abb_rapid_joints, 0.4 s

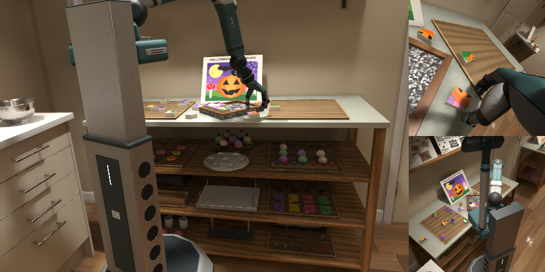R joints 35 64 104 -18 11, 499 -287 59, -2 15 -99, 71 -69 -12, 54, tips 15 13 124, 21 82 125, 4 81 125. Torso joints 876. Base. Camera -831 -954 402, 77 56 -31, 57 -82 -6
MoveAbsJ [35.5,63.8,104.1,-18.3,11.0], vmax, fine, tool0;
g_MoveTo 53.8;
Set_thumb [15.3,12.5,124.4];
Set_index [21.3,81.5,125.2];
Set_middle [4.0,81.1,125.5];
Set_torso [875.7];
Set_base [0.0,0.0,0.0];

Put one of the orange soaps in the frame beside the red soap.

MoveAbsJ [32.9,69.0,99.7,-19.1,11.0], vmax, fine, tool0;
g_MoveTo 53.6;
Set_thumb [15.2,12.8,124.4];
Set_index [21.3,81.7,125.2];
Set_middle [4.0,81.0,125.5];
